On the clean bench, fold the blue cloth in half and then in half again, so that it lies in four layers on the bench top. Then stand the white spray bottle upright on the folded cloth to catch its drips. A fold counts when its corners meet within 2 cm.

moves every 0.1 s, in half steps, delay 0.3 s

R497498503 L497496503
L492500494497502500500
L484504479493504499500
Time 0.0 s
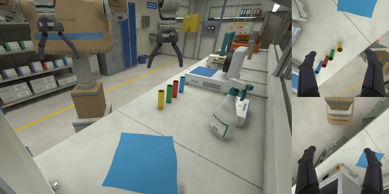C529 R405531399500600500599500511126t500426646i500574647e352444401 L522542399500600500401500489126t500575646i500426647e472449408

L473510458487506500500
L463514439482510500500
L456520423476512501500
L451522416473512501500
L447524408469514500500
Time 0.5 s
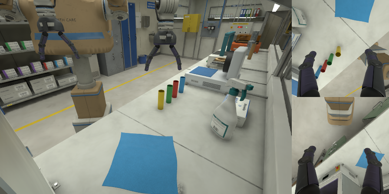C529 R405531399500600500599500511126t500426646i500574647e352444401 L518544392500600493400500492126t500575646i500426647e470449407

L447524408469514500500e482522490
L451522416472514499500e488524490
L457518427476512501500e491524489
L467514443480508499500e494520492
L476508461484506500500e497516495
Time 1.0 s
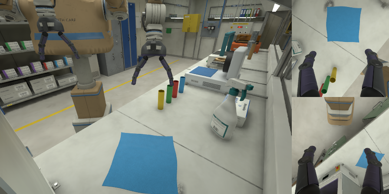C529 R405531399500600500599500511126t500426646i500574647e352444401 L505551367497595470400499505126t500575646i500426647e464454404

L486504480
L492500494496502499500
L497496500
hold
hold
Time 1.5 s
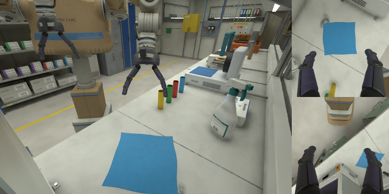C529 R405531399500600500599500511126t500426646i500574647e352444401 L498554355495591458401500511126t500575646i500426647e462459403

hold
L497496503
L496494505
hold
L496494505
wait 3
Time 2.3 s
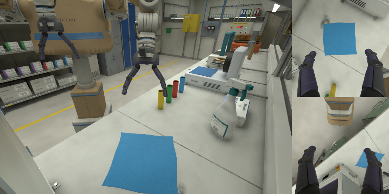C529 R405531399500600500599500511126t500426646i500574647e352444401 L498554355495590458401500512126t500575646i500426647e461458403

R496502502e500514494 L497502503e498518496
R496514502e499532489 L497514503e491538492
R496526502e500550487 L497526503e489556491
R497538503e502560488 L499536502e489568491
R497546503e503566487 L499546502e491576492
R497552503e503568487 L497552503e492578491
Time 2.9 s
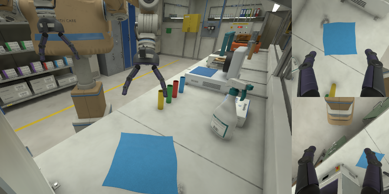C529 R405533399500600500599500511126t500426646i500574647e352447400 L498555356495590458401500512126t500575646i500426647e460462402

R497546503e502560491 L497544503500500500500e494566495
R497544503e502556494 L497542503e495562496
R497542503e502556494 L497542503e495562496
R497540503e502554494 L497538503e498558496
R497536503e501550496 L497536503e497554497
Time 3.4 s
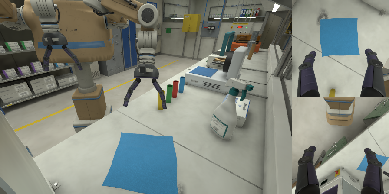C529 R405546399500600500599500511126t500426646i500574647e352464397 L498568355495591458401500511126t500575646i500426647e457480400

R497536503e501548496 L499536502e500554497
R496538502e501550496 L497536503e500554497
R497542503e501552496 L497540503e498560496
R497538503e501548496 L497538503e497558497
R497534503e501540498 L499532502e500550497
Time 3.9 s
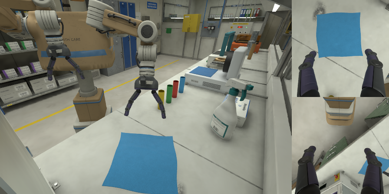C529 R405557399500600500599500511126t500426646i500574647e353477396 L498579355495591458401500512126t500575646i500426647e455495399

R496536502e501540498 L497534503e500552497
R496536502e500540497 L497536503e500556497
R497532503e500538500 L497532503e500556497
R497526503e499534502 L499524502e498552499
R497514503e499522502 L497512503e498540499
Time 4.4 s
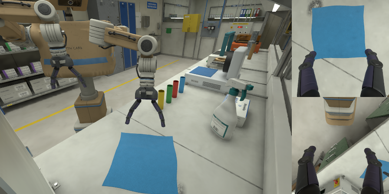C529 R405568399500600500599500511126t500426646i500574647e353490395 L498590356495591458401500512126t500575646i500426647e454510399

Le501522498
hold
hold
L499498502
hold
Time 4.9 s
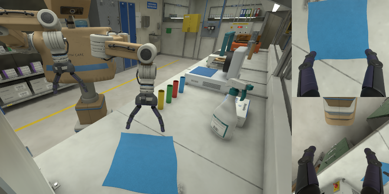C529 R405574399500600500599500511126t500426646i500574647e353496395 L498596356495591458401500512126t500575646i500426647e453521398

L497506503
L497520503e504506498
L497534503500498500500e506504500
L497542503e507504498
L496544505e507510498
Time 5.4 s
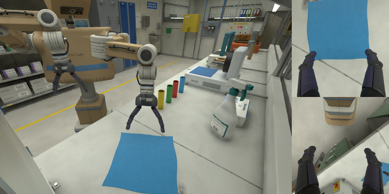C529 R405574399500600500599500511126t500426646i500574647e353496395 L498597356495591458401500512126t500575646i500426647e453521398

L497536503e508506497
L496524502e507502498
L496508502e504500498
hold
hold
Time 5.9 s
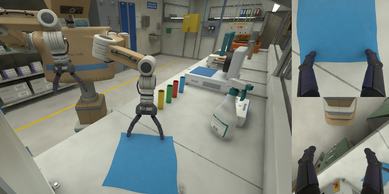C529 R405574399500600500599500511126t500426646i500574647e353496395 L498609356495591458401500511126t500575646i500426647e455522398

hold
L497498503
L497500503
L499502502500498500500
L499502502
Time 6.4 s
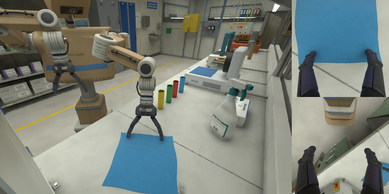C529 R405574399500600500599500511126t500426646i500574647e353496395 L498609356495591458401500511126t500575646i500426647e455522398

L497502503
L497502503
L497502503
hold
L494502510
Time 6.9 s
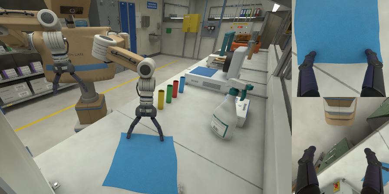C529 R405574399500600500599500511126t500426646i500574647e353496395 L498610356496591458400500510126t500575646i500426646e455523398

L485502524503500500500
L476502537
L479502534503500500500i500502501e483496501
L485502524e497484500
L486502522
L487502518503502500500e502482501
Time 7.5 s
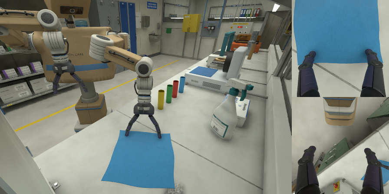C529 R405574399500600500599500511126t500426646i500574647e353496395 L495610361496591458400500510126t500575646i500425646e452522398

L485502521i500502501e500476503
L486502520503500500500i500503501e503474503
L485502524
L477502536504500501500e493478505
L470502548e492470506
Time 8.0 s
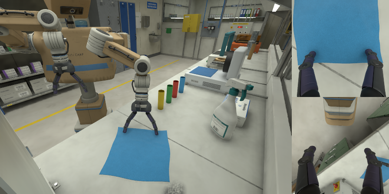C529 R405574399500600500599500511126t500426646i500574647e353496395 L492610365496591459401500510126t500575646i500425646e451517399

L467500554506500500500i500503501e494468508
L466500555e498466509
L466500552504500501500e501468508
L472500545504500501500t500499500e498478506
L479500534t500499501e499484504
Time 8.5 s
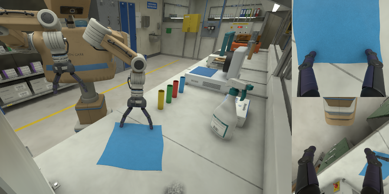C529 R405574399500600500599500511126t500426646i500574647e353496395 L486610376497592462400501510126t500575646i500426646e450509401

L487500521503502500500t500499501
hold
Li500502501
hold
R499498502t500504500i500496500 L496498502
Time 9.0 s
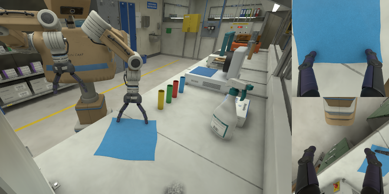C529 R405574399500600500599500511126t500426646i500574647e353496395 L482610384497593464401501510126t500575646i500426646e450503402

R508502494495492496500t500512500i500488500e499494502 L497482497t500498500e502480507
R520508486491482489500e498486506 L499464492502498501500t500495500i500506501e507456514
R527510484488476487500t500510499i500490499e498484506 L506456484503486503500t500489500i500511500e506448521
R527510481486474486500t500507500i500490500e496488505 L511460481505474504500t500489499i500510499e504454520
R529510478486472486500t500506500i500489500e496496499 L513470479506468505500t500491499i500509499e507464516
R529512478486472486500t500505500i500488500e495506493 L514478480509466505500t500493499i500510499e505478510
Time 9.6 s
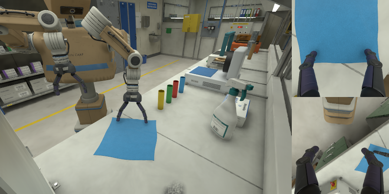C529 R407575397503600497598497518111t500436646i500563647e353495396 L481607383496593464400500510126t500572647i500429647e450498404

R529512478486472486500t500506500i500489500 L517484480509464505500t500494500i500511500e500490506
R529512478487474484500t500507500i500489500 L517488483507464504500t500494500i500511500
R529512478487474484500t500508500i500488500 L516488485506466505500t500494500i500512500
R529512478486472486500t500508500i500488500 L519488484506464505500t500493500i500512500
R529512478486474486500t500508500i500495500 L517490486506466505500t500492500i500512500
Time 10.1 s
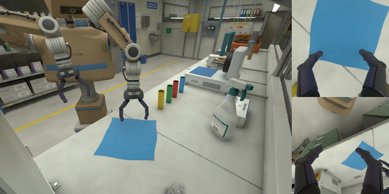C529 R416579391517598487590490543086t500446646i500548647e353494396 L486600378501595470402495481095t500557646i500446647e452490408

R531512476485474484500t500508500i500495500 L516490485508466506500t500492500i500511500
R529512478486474483500t500508500 L516490485509464505500t500492500i500505500
R529512478486472486500t500502500i500495499 L519490484507464504500t500492500i500504500
R529512478486472486500t500512498i500480495 L516490485506466505500t500492500e511514491
R529512478486472486500t500502500i500497500 L517490486506466505500t500495500i500510499e510520488
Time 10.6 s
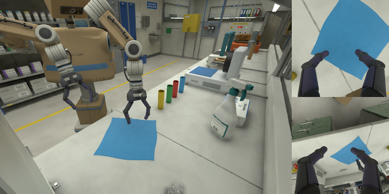C529 R426582384534592482575486565061t500458646i500536647e351499393 L491598373505597477414492450067t500546646i500463647e454490408

R528512476487474484500t500513498i500487497 L517490486506466505500t500482497i500529492e513520488
R529512478487474484500t500499501i500510502 L519490484506464505500t500497500i500503500e520520488
R531512476486474486500 L517490483508464506500i500492501e523522488
R529512478486472486500 L517490483506466505500t500506501e528522489
R529512478486472483500 L517490486506466505500i500491501e532520490
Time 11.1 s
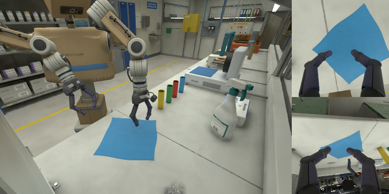C529 R435586377550585482553487583040t500468646i500524645e349505390 L496596368506599486435493424042t500534646i500475645e457492406

R528512476487474484500 L517490486508466506500e536520491
R529512478486474486500 L517490486508464506500e543522492
R529514478486474486500 L519490484506464505500e546522495
R527512481488476487500 L517490486506466505500e548524496
R521506484489480488500 L513490488506470505500e549524497
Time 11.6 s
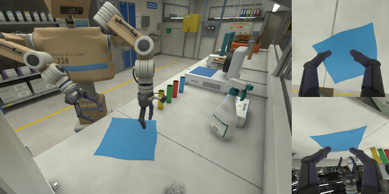C529 R444590370565575486529492595049t500467646i500532646e348514387 L501595364503600494463496407049t500534646i500468646e464497403

R511502491494488492500 L508494494503482503500
R501500498
hold
L496496505500500500500
hold
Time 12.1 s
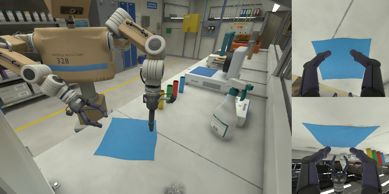C529 R451593365574567493510500600049t500467646i500532646e350522387 L506593360500600501491501400050t500534646i500467646e474501403

hold
hold
R497496503 L497496503
R496494505
hold
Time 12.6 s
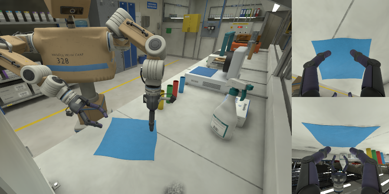C529 R451593365574567493510500600049t500467646i500532646e350522387 L506593360500600501491501400050t500534646i500467646e474501403

hold
hold
R500514503 L497512503
R505530504 L499528504e503534490
R506540505 L499540504e503546487
R507540504 L497540503500502500500e505548488
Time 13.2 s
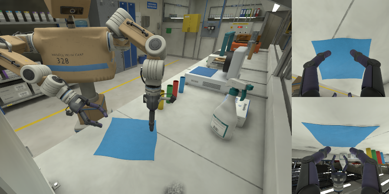C529 R451593365574567493510500600049t500467646i500532646e350522387 L506593360500600501491501400050t500534646i500467646e474501403

R507542504500502500500 L497542503e506550490
R506542505e514550512 L499540504e506546492
R505536504 L499534504
R502528504 L497526503
R502514504 L497514503498502499500
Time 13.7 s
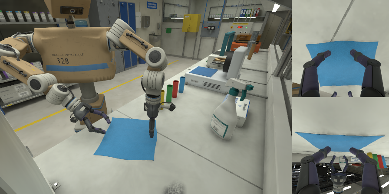C529 R453604365574567493510500600049t500467646i500532646e354530389 L506604360500600501490501400050t500534646i500467646e474511400

hold
L497500503500500500500
L497500503
Lt500500501
hold
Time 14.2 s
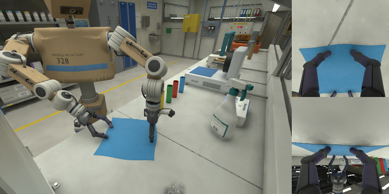C529 R455610366574567492510500599049t500467646i500532646e356537391 L506610360500600501489500401050t500534646i500467646e474516399

hold
R499500502
hold
R497502503i500501501 L498502506i500500501
Rt500499500
R499502502
R499502502 L497502503i500499501
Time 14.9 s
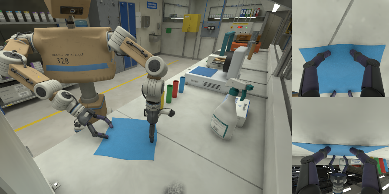C529 R455610366574567492510500599049t500467646i500532646e356537391 L506610360500600500490500401049t500533646i500467646e474516399

Rt500505500i500495500 Lt500494500i500505501
Li500505500
Lt500494500i500506500
Rt500505500i500495500 Lt500494500i500506500
Rt500505500i500495500 Lt500494500i500505500
R497504503t500505500i500495500 Lt500494500i500505500
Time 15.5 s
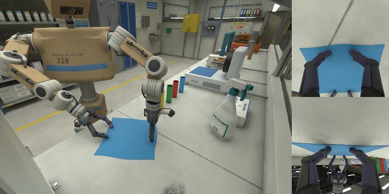C529 R455610366574567492510500599045t500469646i500531647e356537391 L506610360500600501490501401044t500530646i500470647e475516399

Rt500506500i500495500 Lt500494500i500505500
Ri500495500 Lt500495500i500505500
Rt500506500i500494500 Lt500495500i500505500
Rt500506500i500494500 Lt500495500i500505500
Rt500506500i500494500 Lt500495500i500504500
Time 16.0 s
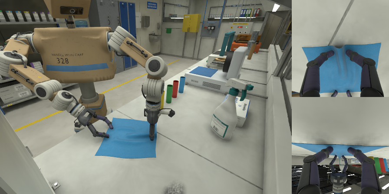C529 R455610366574566492510500599037t500473646i500527647e356537391 L506610360500600500490500401028t500521646i500477647e475516399

Rt500507499i500494499 Lt500496500i500504500
R498504506502500501500t500507499i500494500 Lt500496500i500504500
Rt500507499i500495500 Lt500496501i500504501
Rt500506499i500495500 Lt500497501i500503501
Rt500506500i500495500 Lt500497501i500504501
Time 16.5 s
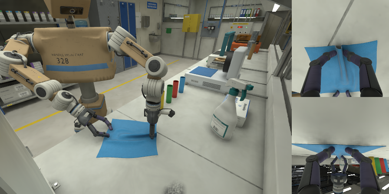C529 R455610365574566491511501599024t500478647i500519647e356537391 L506610360500600500490500401013t500513645i500484646e475516399

Rt500505500i500495500 Lt500496500i500505500
Rt500505500i500495500 Lt500496500i500505500
R498506506t500506500i500494500 Lt500496500i500505500
Rt500506500i500495500 Lt500499500i500501500
Rt500506500i500494500 Lt500487493i500520490
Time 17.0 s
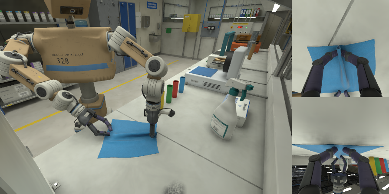C529 R455610365574566491511501599010t500485646i500512647e356537391 L506610360500600500490500401001t500507646i500490646e475516399

R496506507t500507499i500494500 Lt500475485i500536477
Rt500507499i500494500 Lt500467477i500545465
Rt500508499
Rt500508499
R498506509t500507498i500496498 Lt500468478
